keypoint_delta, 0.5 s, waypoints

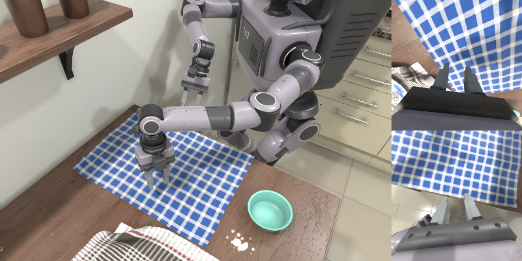R -12 644 764, -24 85 -47, -97 -18 17, 36. L -97 661 465, 2 99 -16, 89 6 45, 36. Camera 1486, 1 70 71, 100 -2 0

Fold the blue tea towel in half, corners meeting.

R500539465473473464484491501 L463515503473488421466492505
